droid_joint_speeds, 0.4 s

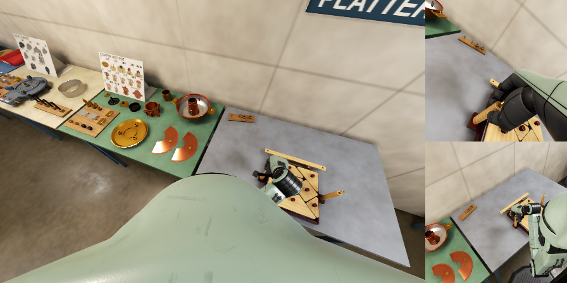R joints 59 -5 133 20 -94 -26, 361 -291 955, 3 -2 -100, 91 -42 4, 12, tips 21 39 148, 31 69 150, 8 70 150, -13 52 67. Torso joints 690. Base. Camera 99 0 1656, 54 -1 -84, -1 -100 0

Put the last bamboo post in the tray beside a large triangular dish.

[0.00, 0.00, 0.00, 0.00, 0.00, 0.00, 0.87, -0.002, -0.014, 0.003, 0.002, 0.015, 0.003, 0.000, 0.006, 0.003, 0.000, 0.000, 0.000, 0.000, 0.000, 0.000, 0.000]
